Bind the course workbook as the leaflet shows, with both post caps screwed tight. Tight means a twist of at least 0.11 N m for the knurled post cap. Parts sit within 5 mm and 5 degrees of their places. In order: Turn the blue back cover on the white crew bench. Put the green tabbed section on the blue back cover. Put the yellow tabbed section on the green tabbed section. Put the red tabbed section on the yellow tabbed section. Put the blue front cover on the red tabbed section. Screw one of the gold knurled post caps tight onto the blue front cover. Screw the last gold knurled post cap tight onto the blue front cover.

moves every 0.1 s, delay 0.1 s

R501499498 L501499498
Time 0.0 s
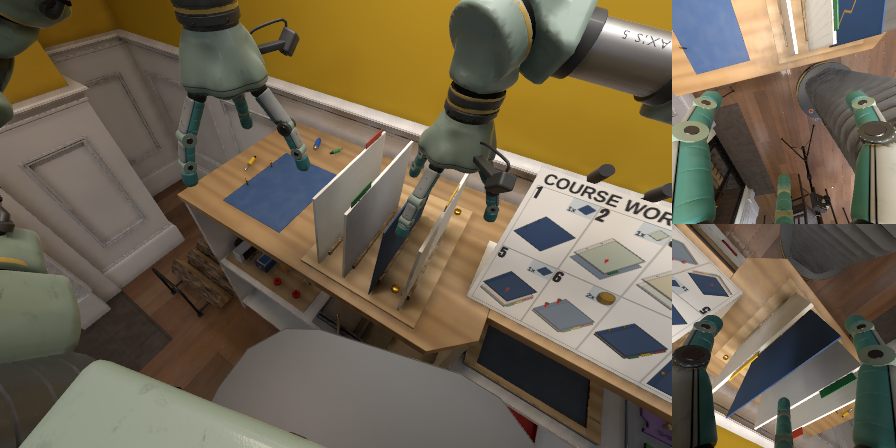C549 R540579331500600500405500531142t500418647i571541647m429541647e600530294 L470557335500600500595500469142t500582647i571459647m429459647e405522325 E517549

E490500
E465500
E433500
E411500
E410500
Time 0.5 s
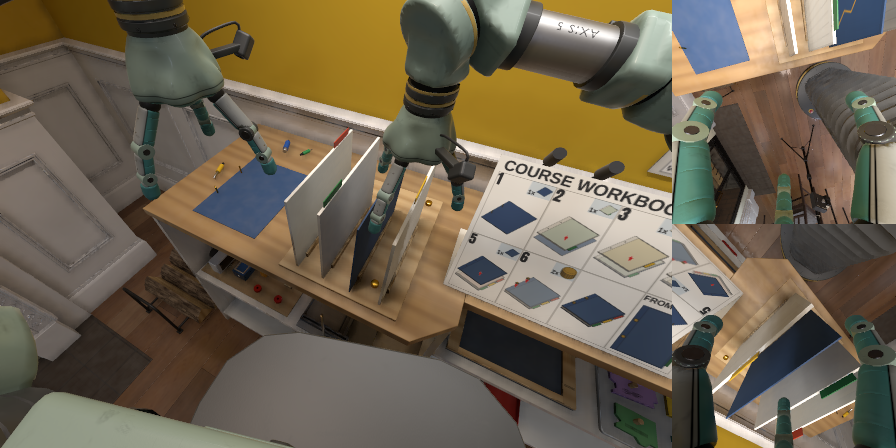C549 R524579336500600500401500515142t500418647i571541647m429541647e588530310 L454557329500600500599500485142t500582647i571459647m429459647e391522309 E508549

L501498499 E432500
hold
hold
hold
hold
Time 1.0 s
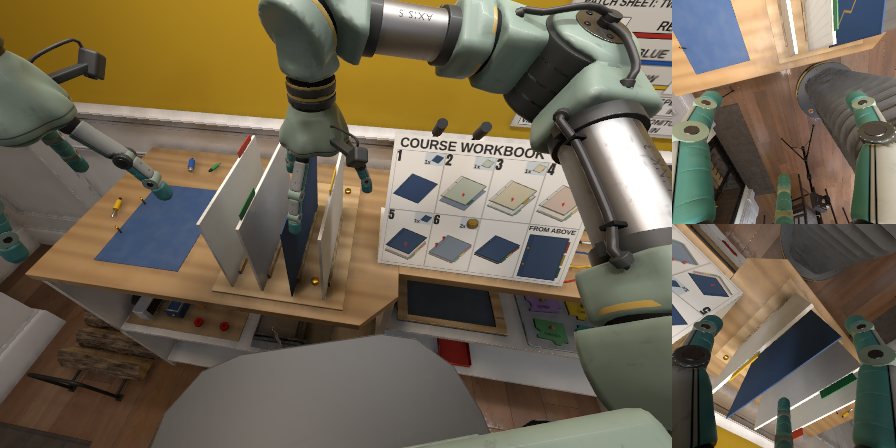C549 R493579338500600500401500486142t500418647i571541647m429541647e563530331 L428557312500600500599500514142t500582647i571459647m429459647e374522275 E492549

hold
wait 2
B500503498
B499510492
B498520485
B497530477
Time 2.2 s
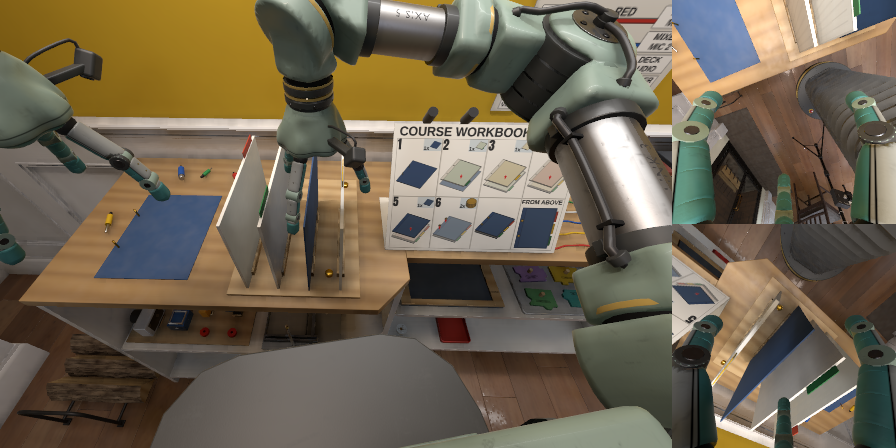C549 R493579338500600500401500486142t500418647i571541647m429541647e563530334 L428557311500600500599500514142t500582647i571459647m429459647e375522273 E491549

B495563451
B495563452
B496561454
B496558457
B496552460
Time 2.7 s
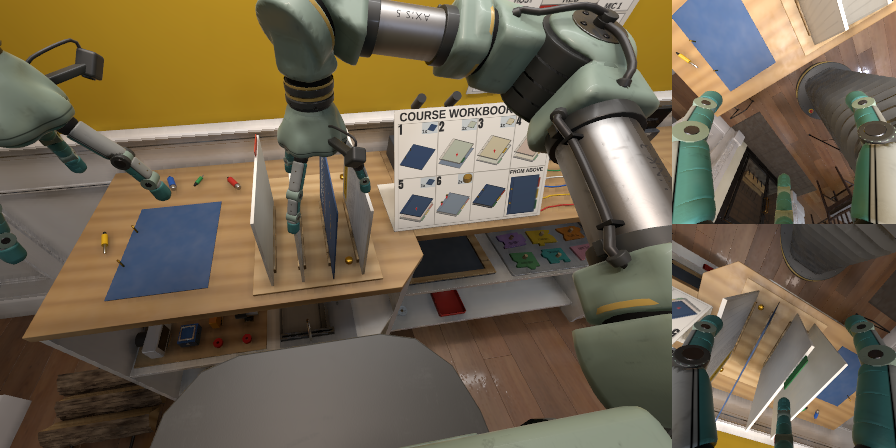C549 R493579338500600500401500486142t500418647i571541647m429541647e564530334 L428557312500600500599500514142t500582647i571459647m429459647e376522273 E492549

R502499500 B496545466
B496536472
B497527479
B498517487
B499508494
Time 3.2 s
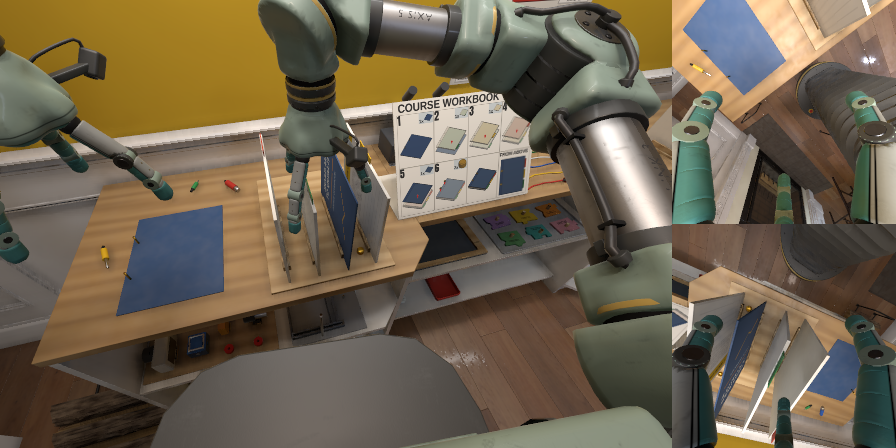C549 R494579338500600500401500486142t500418647i571541647m429541647e564530332 L429557312500600500599500514142t500582647i571459647m429459647e375522275 E492549

hold
hold
hold
hold
hold
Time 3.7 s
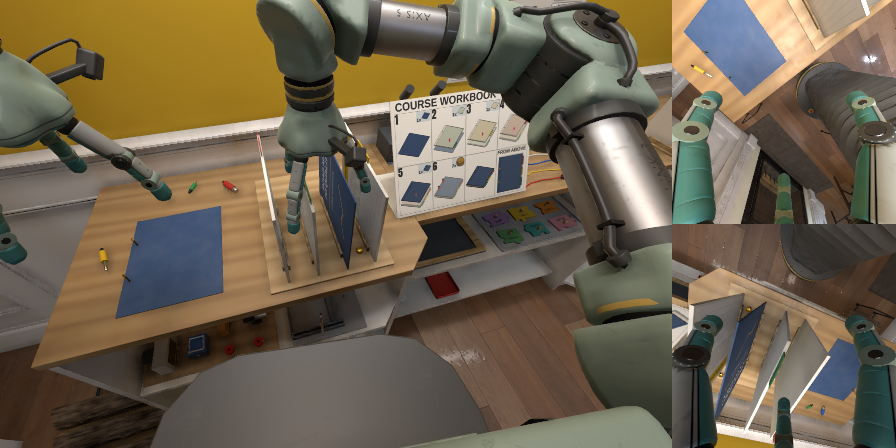C549 R493579338500600500401500486142t500418647i571541647m429541647e562530331 L428557311500600500599500514142t500582647i571459647m429459647e373522274 E491549

R500495499 L484504512500493500500t500492500i493504500m507504500
R502492499 L470508526500486500500t500488500i489506500m511506500
R502489499 L458515537501481500500t500489500i490506500m510506500
R502489499 L454520541501479501500t500491500i491505500m509505500
R501488499 L453526541501479501500t500494500i490506500m510506500
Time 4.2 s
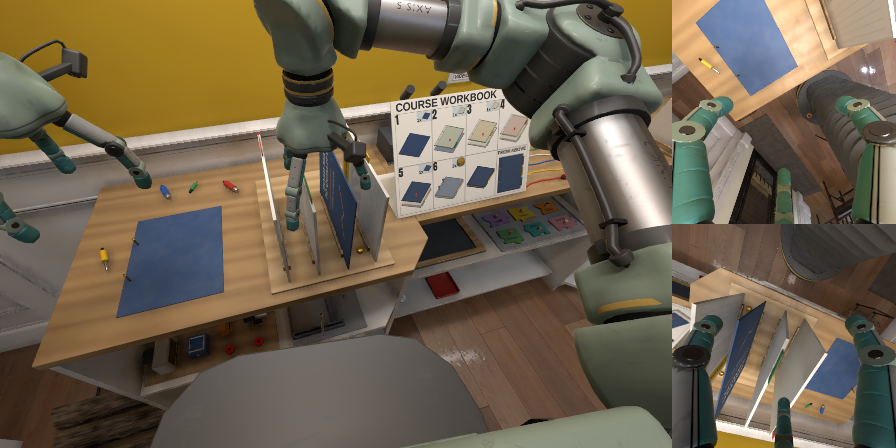C549 R493577338500600500401500486142t500418647i571541647m429541647e562529331 L419560320501600500596499528123t500570647i560465647m440465647e372524273 E491549

R501488499 L453530540501479501500t500495500i490506500m510506500
R501487499 L455534539501480501500t500495500i491505500m509505500
R502487499 L457538537502480501500t500493500i491505500m509505500
R502488499 L460542536502481501500t500492500i496502500m504502500
R502488499 L462546535502482501500t500492500i496502500m504502500
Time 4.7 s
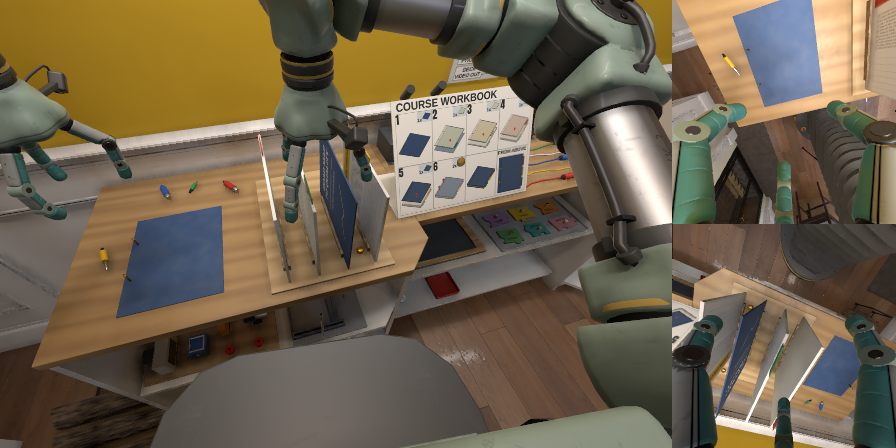C549 R493572338500600500401500486142t500418647i571541647m429541647e562525330 L400574336500600500584500554096t500560647i547473647m453473647e370531274 E491549

R501488499 L464549533501484501500t500492500
R501488498 L467552530501485501500t500496500i489507499m511507499
R501488498 L471555525501487500500t500501500i499501500m501501500
R501488498 L475557521501488500500t500501500i499501500m501501500
R501488499 L478559518501490500500t500498500i504498500m496498500
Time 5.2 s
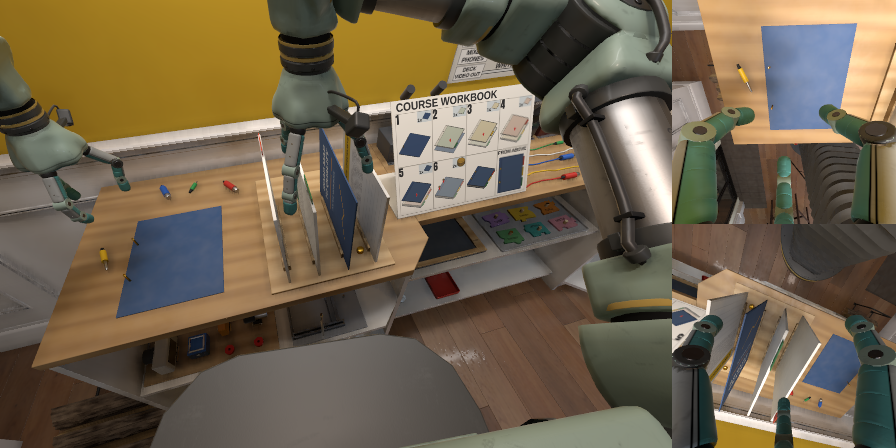C549 R493568338500600500401500486142t500418647i571541647m429541647e562522329 L386594349500600501571500571082t500553647i541477647m460477647e372542279 E491549

R502488500 L481560516501491501500
R502490500 L484562515501492501500i502499500m498499500
R501492499 L487562513501493501500
R501494499 L490556509501494500500
L492545506
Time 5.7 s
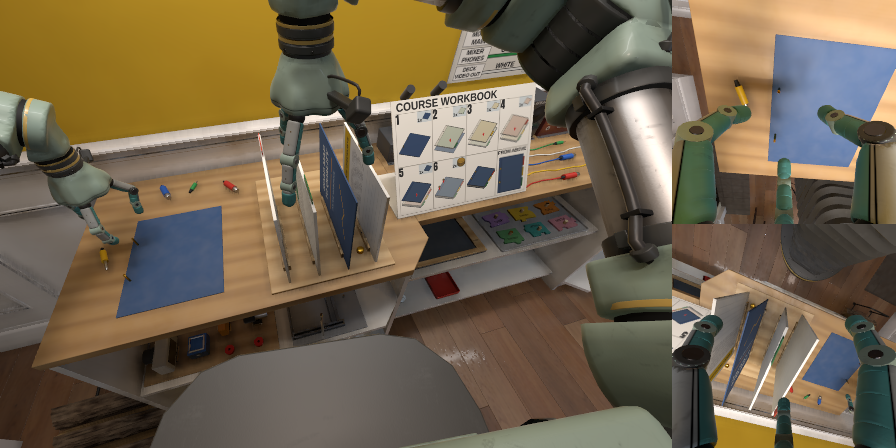C549 R493564338500600500401500486142t500418647i571541647m429541647e561520328 L379619355499600501562500579085t500551647i544475647m456475647e374555283 E491549

L495529502
L498514500501499501500
hold
L501500499
L501499499
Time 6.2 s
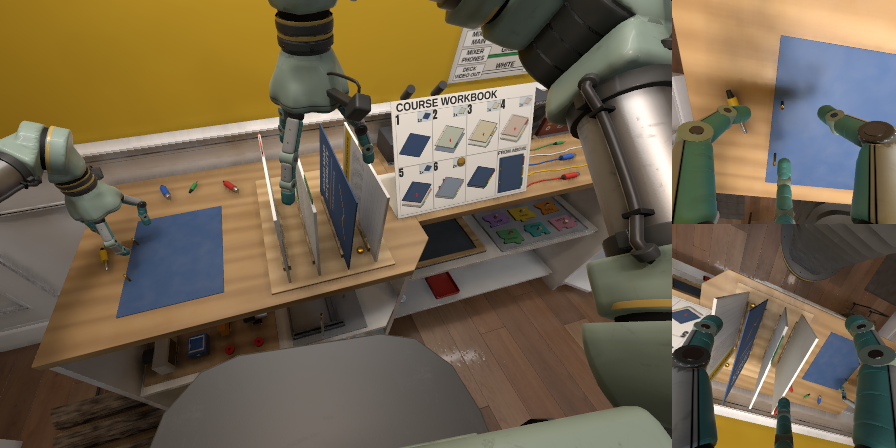C549 R493564338500600500401500486142t500418647i571541647m429541647e561519328 L377630357499600502559499580085t500551647i544475647m456475647e376562285 E491549

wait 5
R502498498 L502497498
R503498497 L503496498
hold
hold
hold
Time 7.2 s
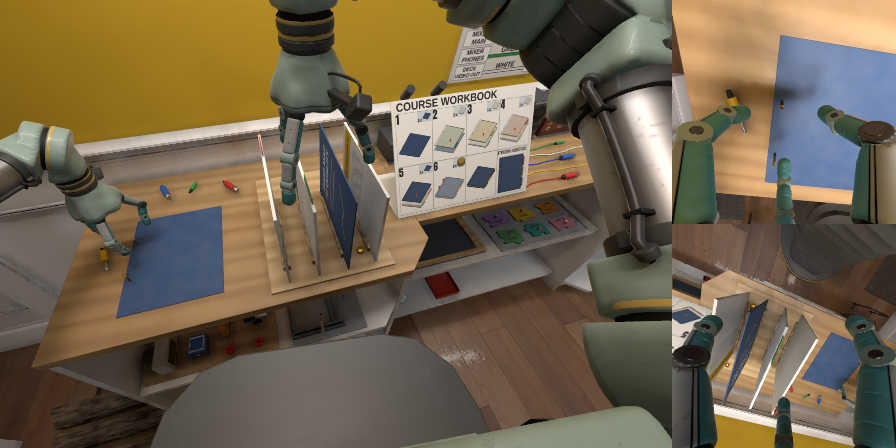C549 R493563338500600500401500486142t500418647i571541647m429541647e562519328 L377629357499600502559499580085t500551647i544475647m456475647e376562285 E491549

hold
Lt500487500i489506500m487492500
Lt500482502i490506502m488493500
Lt500480501i490506502m482489497
Lt500480499i490506502m485491497
Lt500479497i488507501m488493498
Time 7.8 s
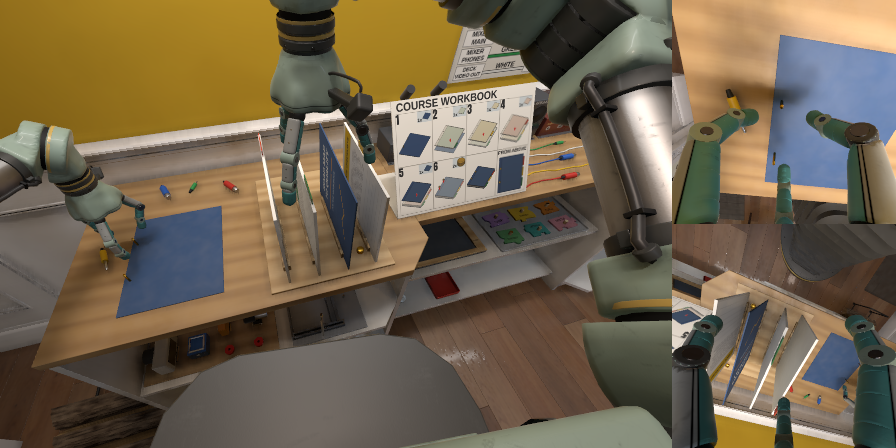C549 R493563338500600500401500486142t500418647i571541647m429541647e562519328 L377629357499600502559499580077t500534648i535480648m444468647e376562285 E491549

Lt500479495i487507499m491495498
Lt500479494i486508498m493496499
Lt500481493i488506497m493496498
Li492504498m494497499
Lm494497498
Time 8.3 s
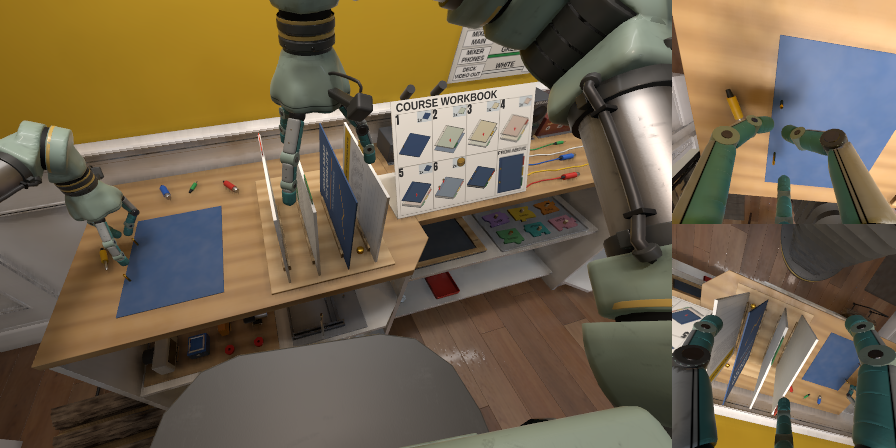C549 R493563338500600500401500486142t500418647i571541647m429541647e562519328 L377629357499600502560499580054t500503642i517490648m428459644e376562285 E491549

Lm494497498
Lm494497498
Lm495497498
Lm496497498
L500505499
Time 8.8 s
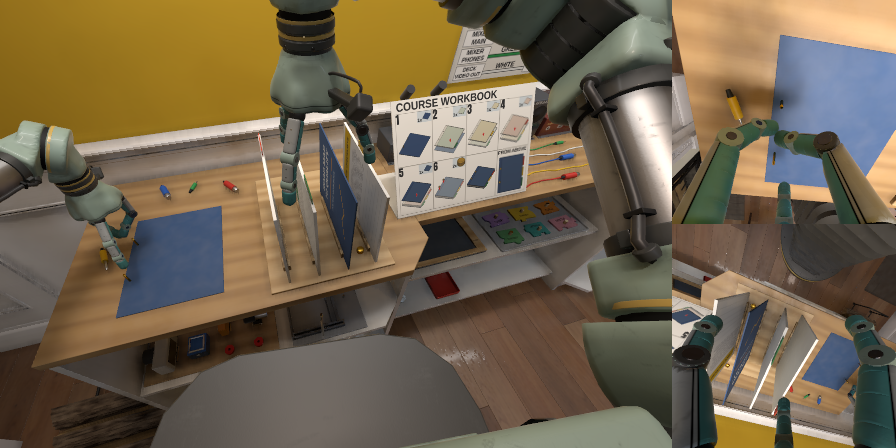C549 R493563338500600500401500486142t500418647i571541647m429541647e562519328 L377629357499600502560499580059t500496639i513492646m419454641e376562285 E491549

L498517499
L497526499
L498528500
L500524500
L500518500
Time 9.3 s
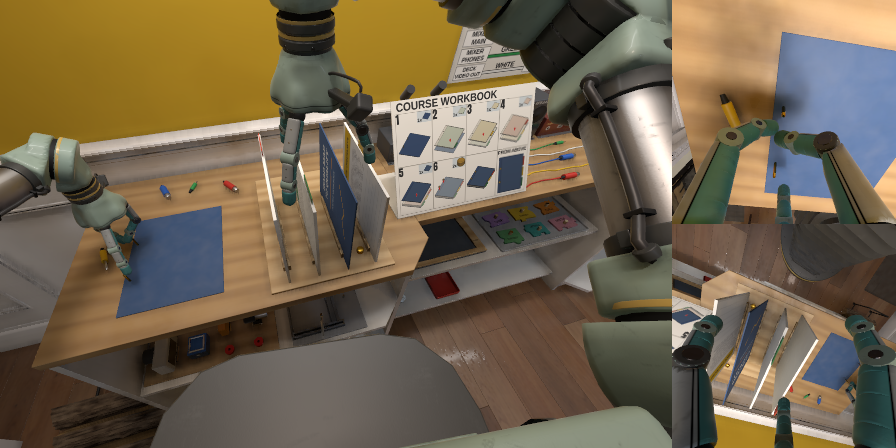C549 R493563338500600500401500486142t500418647i571541647m429541647e562519328 L376636357499600502560499580061t500496639i513492646m417452640e377565286 E491549

L501512501501501500500
L501505504503503501500
L501501506504505501500e504507502
L501499505504506502500e503507502
L502498505503509501500
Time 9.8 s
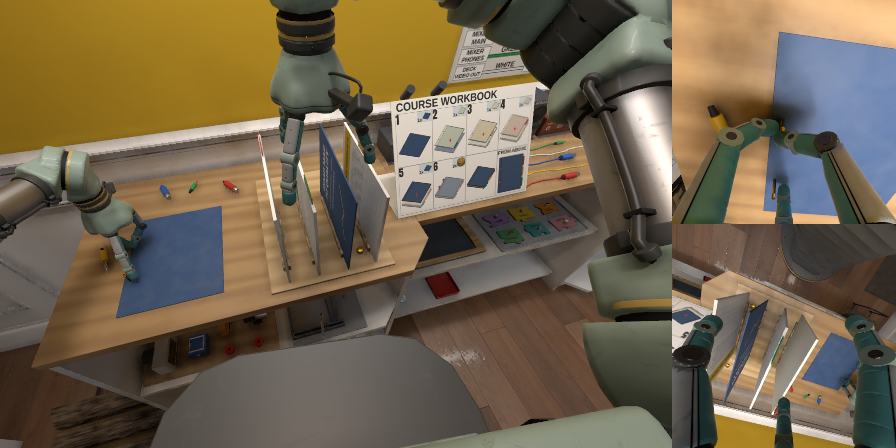C549 R493563338500600500401500486142t500418647i571541647m429541647e562519328 L376641358499600504562498579061t500496639i513492646m417452640e379569286 E491549

L504498507502512501500
L508498511501517500500
L512498516500524500500
L517498519500529500500i500502500
L521497521500533500500i500504500
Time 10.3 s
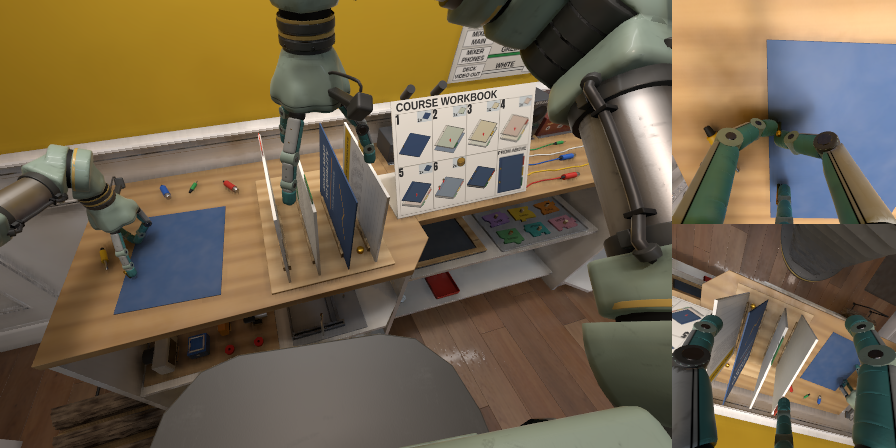C549 R493563338500600500401500486142t500418647i571541647m429541647e562519328 L378642363499600506578496563061t500496639i514491647m417453640e383569290 E491549

L524497520501534500500i499505500m500498500
L526497518501534500500i499505499m500497499
L526497514501531500500i498504499m500496499
L523497510500526501500m500496499
L518498506500519501500
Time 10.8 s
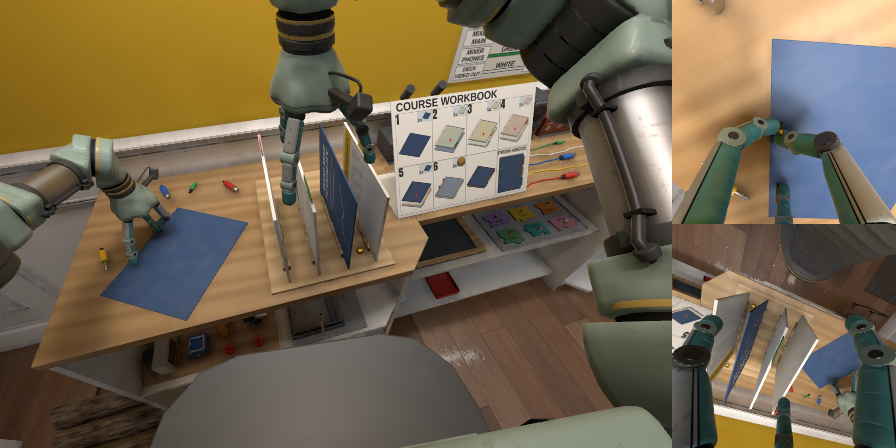C549 R493563338500600500401500486142t500418647i571541647m429541647e561519328 L386641370502600507596496527060t500496639i513494647m418452640e389569296 E491549

hold
Li500496500m499504500
Lt500499500i500494499m498506500
Lt500500501i501492499m497506499
Lt500501503i501498500m500501500
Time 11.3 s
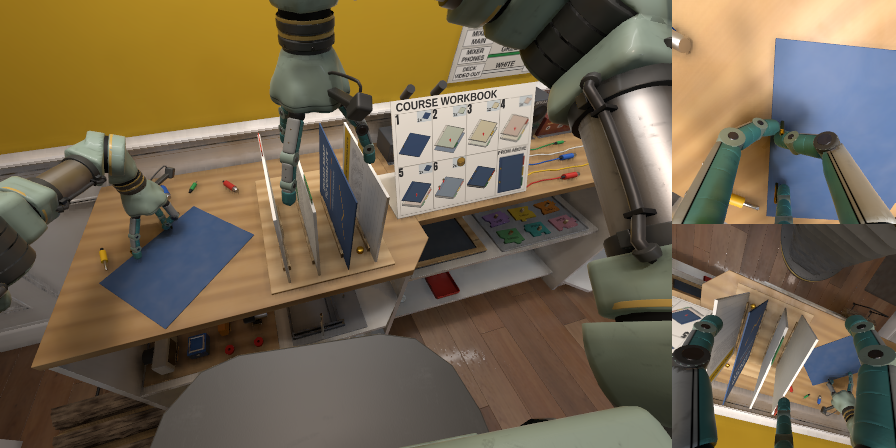C549 R493563337500600500401500486142t500418647i571541647m429541647e561519328 L391641372503600506599497510060t500496639i513492647m417453640e392569299 E491549

L501498498t500514505i515494500m530514510
L499496496499497500500t500543507i523491501m546522509
L497493494497495501500t500556504i528487500m535517505
L496486494t500552500i527486500m515507499
L498475496t500536499i526486500m492495498
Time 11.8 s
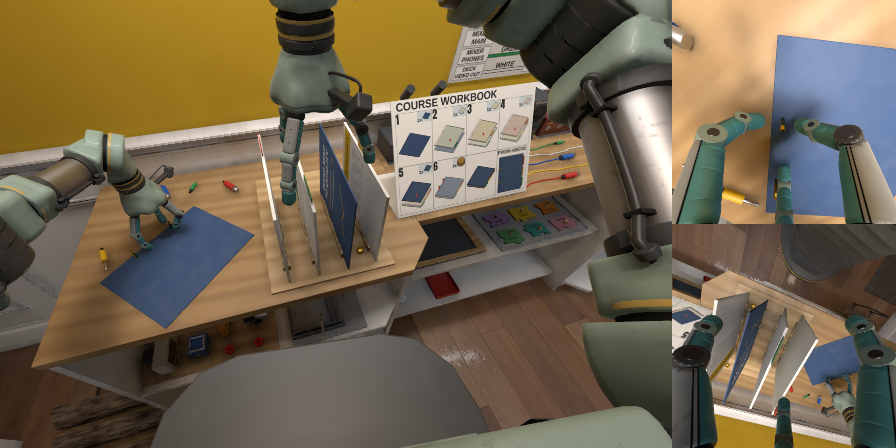C549 R493563338500600500401500486142t500418647i571541647m429541647e561519328 L390641372502600505599497512068t500533647i532481647m451472649e392568299 E491549

L500457496t500526500i525485500m481489499
L502443496t500522501i523486500m478487500
L503432496t500514500i515491499
L502431497
L502447498
